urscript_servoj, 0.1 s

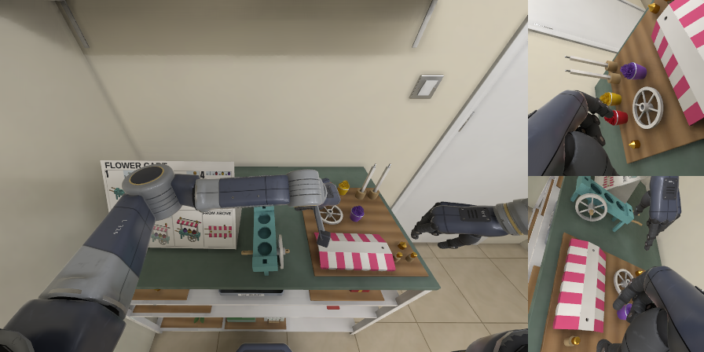R joints 94 63 -55 99 98 -103 -65, 354 -412 188, 15 -7 -99, 44 90 0, 25, tips 15 19 124, 15 75 125, 7 43 74, -10 40 66, -21 39 60. L joints -1 85 -87 87 48 -64 11, 488 -160 163, 48 15 -87, -27 96 1, 67, tips 14 9 124, 15 -102 124, 6 -44 74, -10 -40 66, -21 -39 59. Torso joints 541. Base. Head 0 41. Camera 117 -2 610, 75 0 -66, 0 -100 0
servoj([1.6393, 1.0984, -0.9563, 1.7300, 1.7077, -1.8021, -1.1278]) # right
rq_move(189) # right
set_thumb([0.015, 0.019, 0.124]) # right
set_index([0.015, 0.075, 0.125]) # right
set_middle([0.007, 0.043, 0.074]) # right
set_ring([-0.010, 0.040, 0.066]) # right
set_little([-0.021, 0.039, 0.060]) # right
servoj([-0.0222, 1.4835, -1.5113, 1.5227, 0.8451, -1.1152, 0.2000]) # left
rq_move(77) # left
set_thumb([0.014, 0.009, 0.124]) # left
set_index([0.015, -0.102, 0.124]) # left
set_middle([0.006, -0.044, 0.074]) # left
set_ring([-0.010, -0.040, 0.066]) # left
set_little([-0.021, -0.039, 0.059]) # left
set_torso([0.541])
set_base([0.000, 0.000, 0.0000])
set_head([-0.0003, 0.7214])

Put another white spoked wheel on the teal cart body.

servoj([1.6406, 1.0955, -0.9582, 1.7306, 1.7059, -1.8013, -1.1299]) # right
set_ring([-0.010, 0.040, 0.065]) # right
set_little([-0.022, 0.039, 0.059]) # right
servoj([-0.1301, 1.4617, -1.5388, 1.3660, 0.7933, -1.0712, 0.2284]) # left
rq_move(79) # left
set_thumb([0.015, 0.009, 0.123]) # left
set_index([0.014, -0.102, 0.125]) # left
set_middle([0.006, -0.044, 0.073]) # left
set_torso([0.542])
set_base([0.000, 0.000, 0.0001])
